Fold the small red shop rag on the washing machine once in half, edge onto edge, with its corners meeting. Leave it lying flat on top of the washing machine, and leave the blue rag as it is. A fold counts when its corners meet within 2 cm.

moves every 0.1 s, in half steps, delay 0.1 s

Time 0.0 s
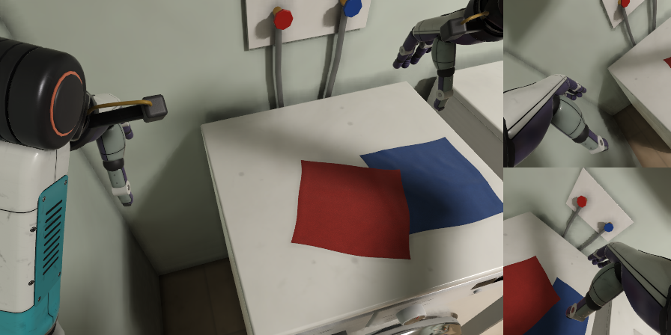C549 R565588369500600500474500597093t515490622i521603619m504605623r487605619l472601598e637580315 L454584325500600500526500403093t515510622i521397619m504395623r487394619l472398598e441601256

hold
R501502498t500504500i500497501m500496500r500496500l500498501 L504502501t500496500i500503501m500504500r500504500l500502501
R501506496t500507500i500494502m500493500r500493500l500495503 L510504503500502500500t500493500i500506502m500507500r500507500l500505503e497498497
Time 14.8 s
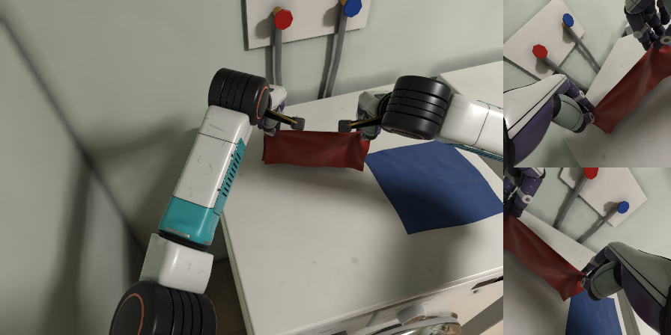C549 R550622373503599515503485599000t517545618i521559622m504557621r488555620l473557607e625598316 L506622380503599515468515407000t515461622i521448620m504450623r488452620l472450606e469607279

hold
hold
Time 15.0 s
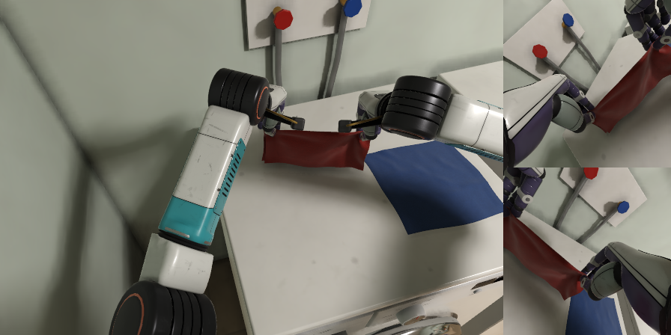C549 R550622373503599515503485599000t517545618i521559622m504557621r488555620l473557607e625598316 L506622380503599515468515407000t515461622i521448620m504450623r488452620l472450606e469607279

hold
hold
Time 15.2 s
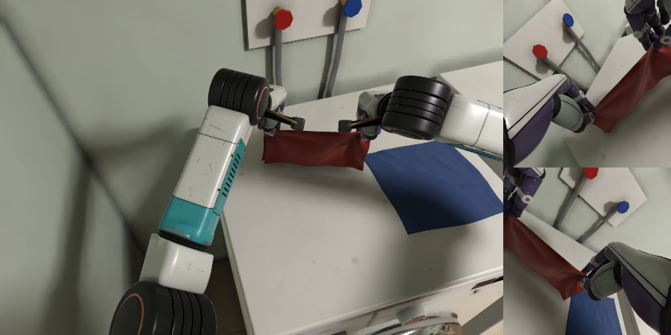C549 R550622373503599515503485599000t517545618i521559622m504557621r488555620l473557607e625598316 L506622380503599515468515407000t515461622i521448620m504450623r488452620l472450606e469607279

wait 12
R500502492 L498502491502500501500
R496508482502500501500 L497508481504500499500
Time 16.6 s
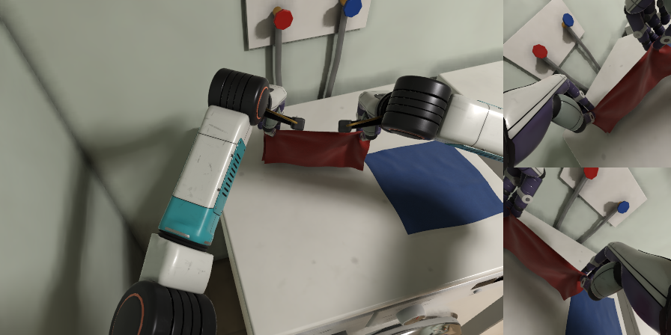C549 R550622373503599515503485599000t517545618i521559622m504557621r488555620l473557607e625598316 L506622380503599515468515407000t515461622i521448620m504450623r488452620l472450606e469608279

R494520467506500500500 L493520465506500500500
R492530452511500499500 L489530454509500498500
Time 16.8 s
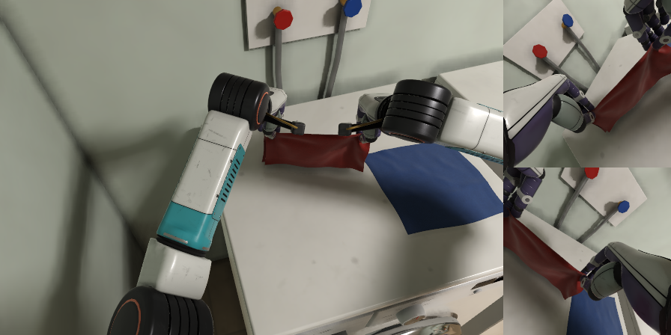C549 R549624371503599516503484599000t517545618i521559622m504557621r488555620l473557607e626600316 L505623377503599517468517407000t515461622i521448620m504450623r488452620l472450606e466611275

R490538446513500497500 L489538447511500497500
R490544444511502497500 L490542444513500497500
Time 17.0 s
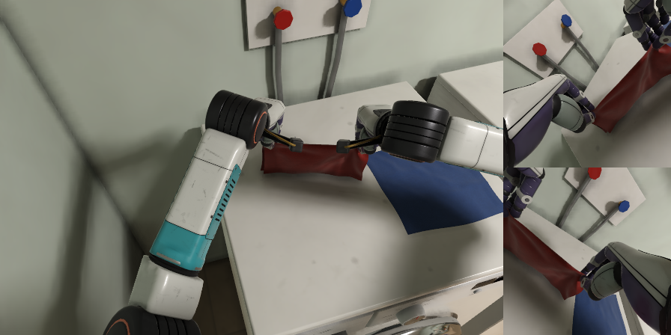C549 R548628365503598521502479598000t517545618i521559622m504557621r488555620l473557607e626603315 L504627372504598521468521408000t515461622i521448620m504450623r488452620l472450606e461617269

R490546444511500497500 L490546444513500497500
R490546444513500497500e498526491 L490546446511500497500e465538431
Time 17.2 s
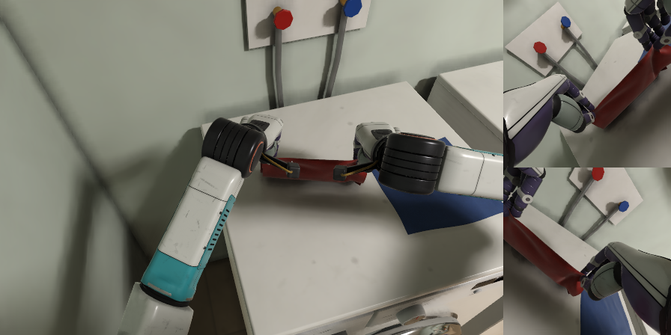C549 R547633359505597525503475597000t517545618i521559622m504557621r488555620l473557607e626607313 L503632366505597526468526409000t515461622i521448620m504450623r488452620l472450606e458623261

R490546444513500497500 L490546446511500497500
R490544446511500499500 L490546444511502499500
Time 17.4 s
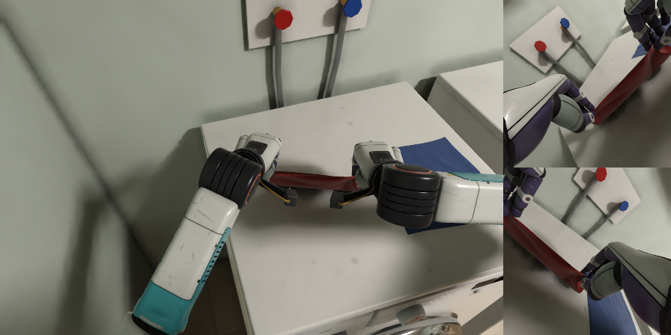C549 R546638353505595530502469595000t517545618i521559622m504557621r488555620l473557607e626610312 L502637360506595530469530410000t515461622i521448620m504450623r488452620l472450606e454626253

R491538448509500498500 L489538447511502499500
R493530455509500498500 L491528456509500498500
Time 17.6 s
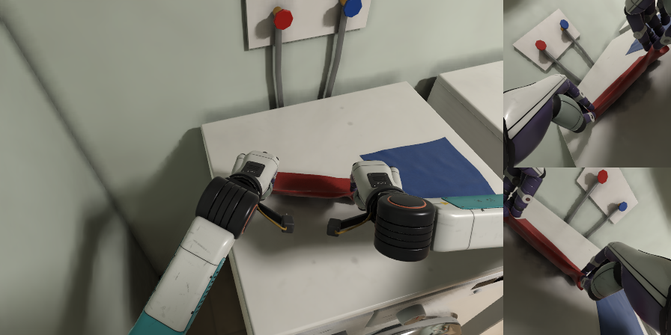C549 R545643347506594534502466594000t517545618i521559622m504557621r488555620l473557607e624614311 L501642354506594534468534412000t515461622i521448620m504450623r488452620l472450606e451630245

R496520468507500498500 L494520469507500498500
R497510481 L497512481
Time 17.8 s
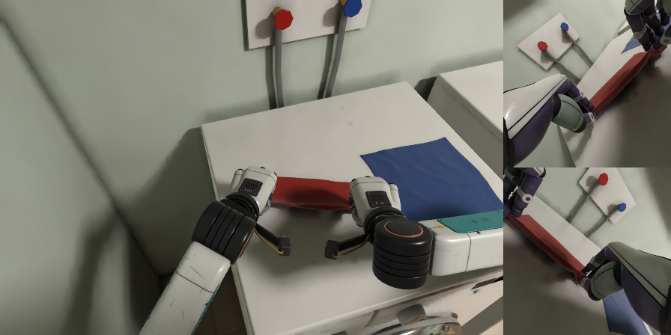C549 R544646343507593537502462593000t517545618i521559622m504557621r488555620l473557607e623616310 L500645349507593537469537413000t515461622i521448620m504450623r488452620l472450606e450631240

R498504491
R501502498500500500500
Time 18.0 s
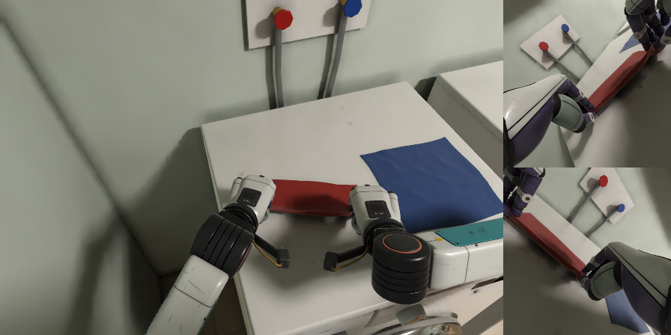C549 R544646341507592538502462592000t517545618i521559622m504557621r488555620l473557607e623616310 L500646348507592538469539413000t515461622i521448620m504450623r488452620l472450606e450632239

hold
hold
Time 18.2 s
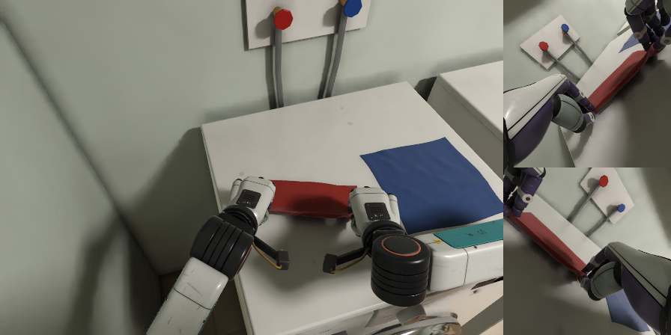C549 R544646341507592538502462592000t517545618i521559622m504557621r488555620l473557607e623616310 L500646348507592538469538413000t515461622i521448620m504450623r488452620l472450606e450632239

Lt503479491
Rt500502499i499495498m500501500r500503500l499503500 Lt502486494i500505498m500501499r499495500l499496501
Rt499490503i500503501m500508502r500508500l500508501 Lt501500498i500493501m500490500r499488501l499490502
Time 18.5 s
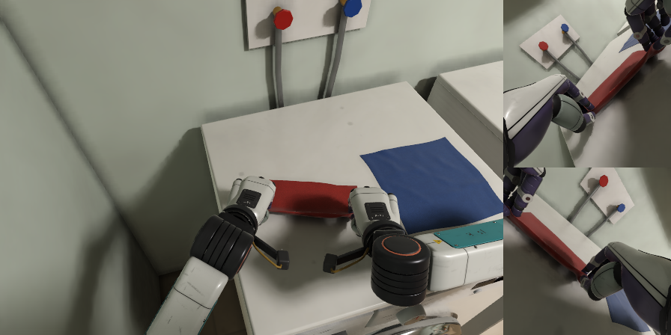C549 R544647341507592538502462592000t517545618i521559622m504557621r488556620l473557608e623616310 L500646348507592538469538413000t515461622i521448620m504449623r487451620l472449606e450632239

Rt498482504i500509501m500512502r500513500l500510500 Lt500510500i500486502m500489499r499481500l500484502
Rt498481504i500511501r500508499 Lt500513501i500485502m500484500r500486500
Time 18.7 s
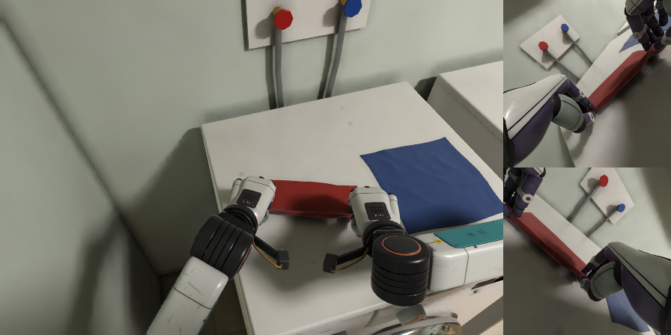C549 R544647341507592538502462592010t516537620i521562623m504563623r488562620l472564608e623616310 L500646348507592538469538413005t515462620i521442622m504442623r487441621l471441608e450632239

Rt499488502i500508500r500507500l501505500 Lm500490500r501491499l500490500
Ri500503500l500505500 Lt500505501i500496500l501494500
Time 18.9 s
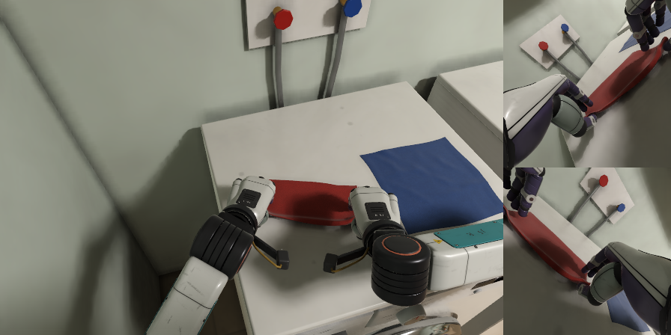C549 R544647341507592538502462592027t515527622i521569623m504568623r488567619l473567608e623616310 L500646348507592538469538413023t515471622i521433623m504434623r487434620l472433608e450632239

Rr500503500l500505500 Lt500501500l501497500
Rl499504500
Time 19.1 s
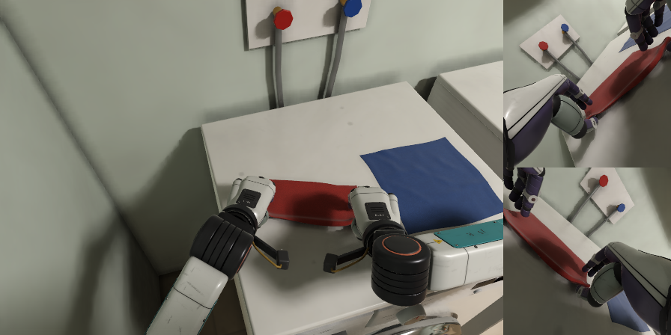C549 R544647341507592538502462592028t515526622i521569623m504569623r488569620l473570608e623616310 L500646348507592538469538413025t515473622i521432623m504432623r487432620l472430608e450632239

hold
R499496498i500501500m500501500r500501500l500501500 L501496498t500501500i500499500m500499500r500498500l500498500
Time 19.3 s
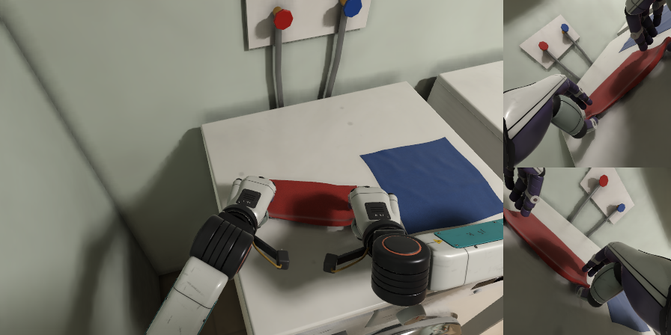C549 R544646341507592538502462592029t515525622i521569623m504569623r488570619l472572608e623616310 L500646348507592538469538413025t515473622i521432623m504432623r487432620l472430608e450632239

R502482494496500501500t500496500i500504500m500505500r500504500l500504500 L497482495496500501500t500505500i500496500m500495500r500495500l500495500
R504464493489500501500t500493500i500508500m500508500r500508500l500507499e504480509 L493464494491500502500t500508500i500492500m500492500r500492500l500492499
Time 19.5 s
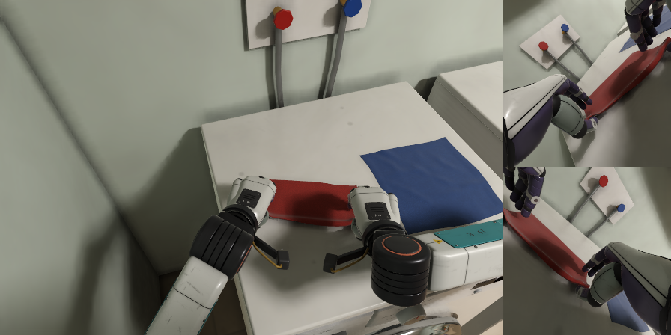C549 R544645341507593537502463593031t515525622i521571623m504570623r488571619l472573608e623616310 L499645348507593537469537413028t515474622i521431623m504431623r487430620l472429608e449631240

R517438492482500504500t500490500i500510500m500510500r500510500l500509498e511466511 L484438498482500504500t500511500i500490500m500490500r500490500l500491499
R527416493476500504500t500489500i500511500m500511500r500511500l500509498e522460512 L472418503474500505500t500511500i500489500m500489500r500489500l500491498
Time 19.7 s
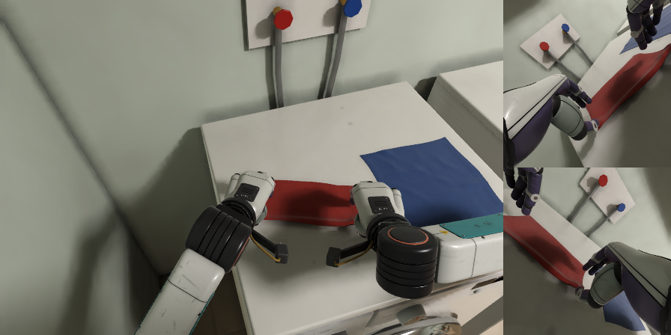C549 R546639340506595531502469595042t515519622i521577623m504576623r488577619l472579607e624612312 L498638347506595531468531411040t515480622i521425623m504425623r487424620l472423607e448626243

R539410494472500505500t500491500i500508500m500509500r500509500l500508498e530454510 L463410509472500505500t500510500i500490500m500490500r500490500l500491498
R546414498472500505500e543432511 L455412513472500505500l500493498
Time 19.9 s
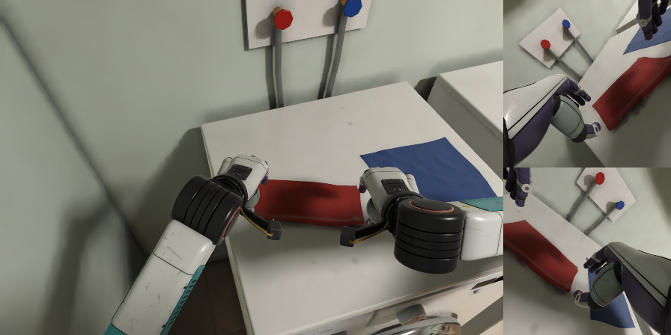C549 R550629339504598521503479598055t515513622i521583623m504583623r488583619l472584606e627607313 L494629348504598521468521408053t515486622i521418623m504418623r487418620l472417606e446619250

R551418501474500505500t500497500e553408510 L452416518474500505500
R551424501474500504500e559402503 L456424519476500506500
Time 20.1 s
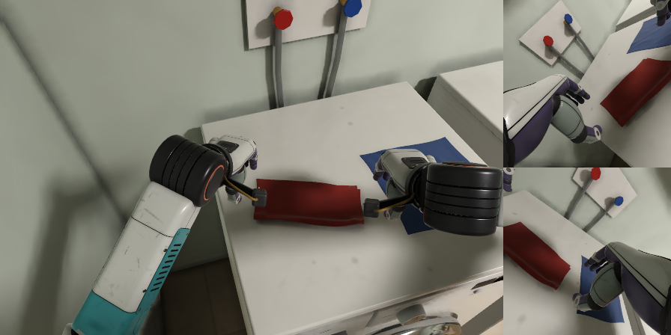C549 R555620339502599511503489599059t515511622i521585623m504585623r488586619l472586605e634597314 L488619349502599510467511406059t515489622i521415623m504415623r487415620l472414605e446611256

R539444500481500503500e542422497 L467446514481500503500
R525466500487500503500e531448494 L477464508489500503500
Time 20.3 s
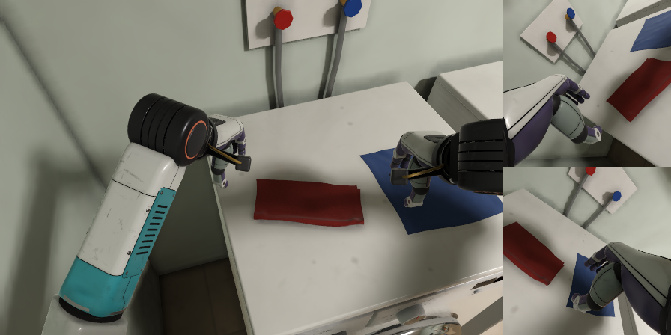C549 R560613338500600503503497600060t515510622i521585623m504585623r488586619l472586605e639588314 L484613351501600502467503406059t515489622i521415623m504415623r487414620l472413605e447605261

R513484499e516474496 L488484505495500503500
hold
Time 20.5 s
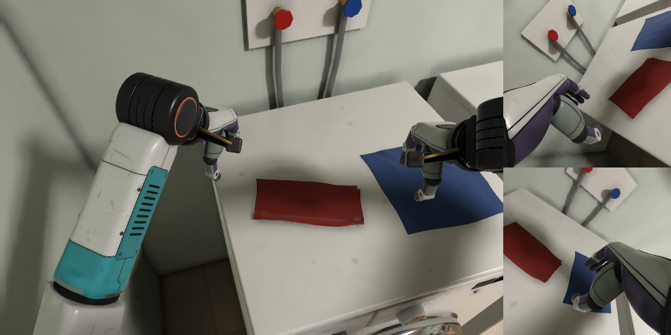C549 R561611338500600500503500600060t515510622i521585623m504585623r488586619l472586605e641585313 L483611351500600500467500406059t515489622i521415623m504415623r487414620l472413605e447603263

hold
hold
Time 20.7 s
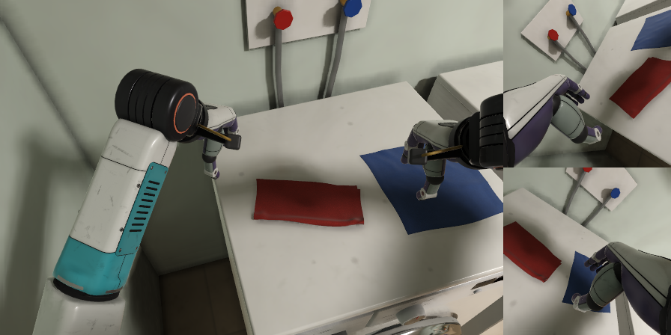C549 R561611338500600500503500600060t515510622i521585623m504585623r488586619l472586605e641585313 L483611351500600500467500406059t515489622i521415623m504415623r487414620l472413605e447603263

R500500500
hold
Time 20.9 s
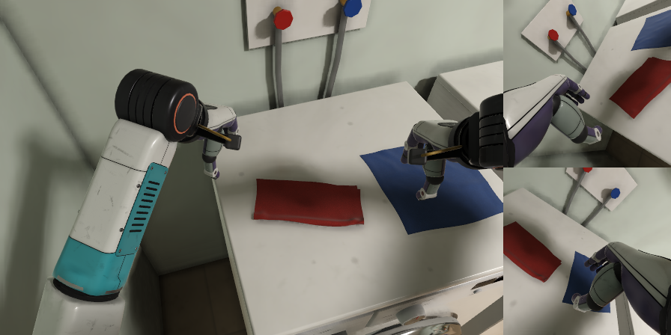C549 R561611338500600500503500600060t515510622i521585623m504585623r488586619l472586605e641585313 L483611351500600500467500406059t515489622i521415623m504415623r487414620l472413605e447603263

hold
hold
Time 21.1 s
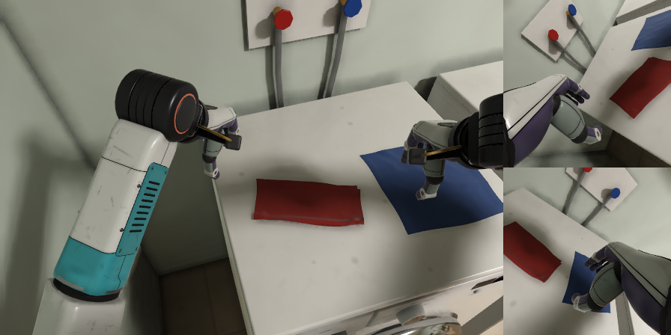C549 R561611338500600500503500600060t515510622i521585623m504585623r488586619l472586605e641585313 L483611351500600500467500406059t515489622i521415623m504415623r487414620l472413605e447603263

hold
hold
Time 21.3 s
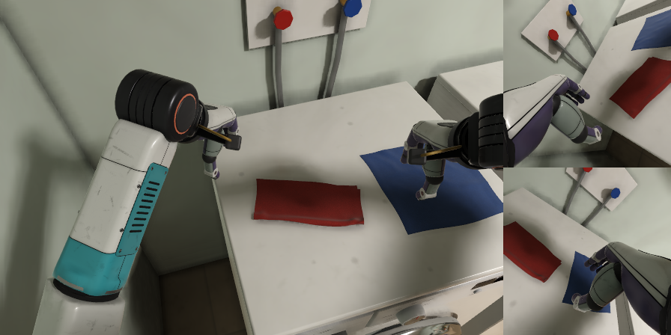C549 R561611338500600500503500600060t515510622i521585623m504585623r488586619l472586605e641585313 L483611351500600500467500406059t515489622i521415623m504415623r487414620l472413605e447603263

done
